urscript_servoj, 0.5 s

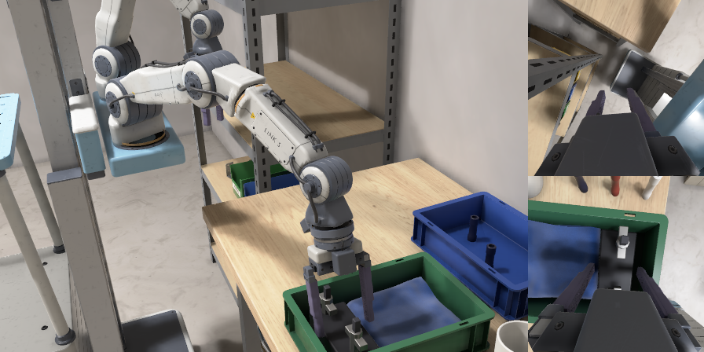R joints 67 66 54 -8 46 27, 505 -791 63, 0 -27 -96, -100 0 0, 80. L joints -50 13 125 5 42 -12, 484 -77 184, -5 -4 -100, -85 -53 6, 40. Torso joints 808. Camera 178 -1421 699, 27 85 -45, 94 -34 -6
servoj([1.1781, 1.1471, 0.9398, -0.1394, 0.8081, 0.4772]) # right
rq_move(1) # right
servoj([-0.8655, 0.2333, 2.1751, 0.0908, 0.7375, -0.2123]) # left
rq_move(126) # left
set_torso([0.808])

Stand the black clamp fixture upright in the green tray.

servoj([1.1557, 0.8932, 1.1081, -0.1220, 0.9276, 0.4772]) # right
